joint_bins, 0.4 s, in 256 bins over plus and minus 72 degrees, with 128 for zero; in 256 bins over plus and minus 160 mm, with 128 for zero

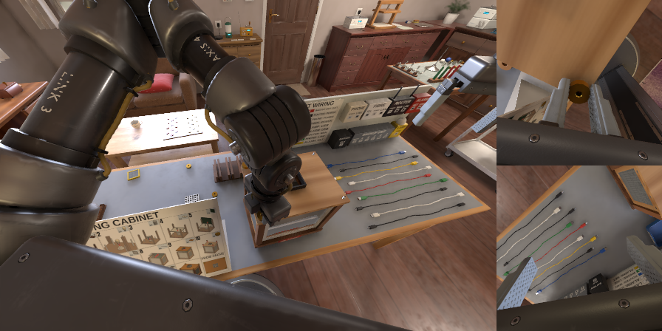R joints 142 33 -132 89 -84 42 132, 520 -360 1232, 0 0 -100, 0 100 0, 110. L joints 119 -3 -101 132 -61 14 -3, 308 16 1040, 0 0 -100, -75 -67 0, 24. Torso joints 762. Base. Head 12 50. Camera 125 16 1453, 63 13 -77, 21 -98 0

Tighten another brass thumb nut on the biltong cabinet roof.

128 128 128 129 128 128 129 255 128 127 128 129 128 128 45 30 129 128 128 128 128 128
